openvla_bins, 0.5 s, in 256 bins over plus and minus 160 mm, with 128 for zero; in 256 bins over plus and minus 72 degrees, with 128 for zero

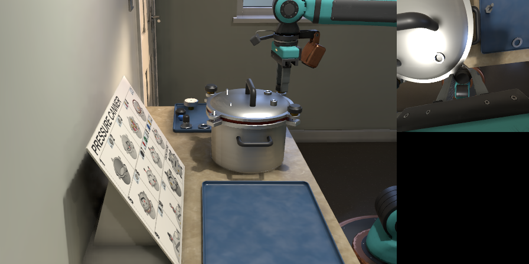R 244 -136 1283, 0 92 40, -13 -40 91, 37. Camera 1439, 0 -92 -40

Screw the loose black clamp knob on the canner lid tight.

128 128 128 128 101 116 109
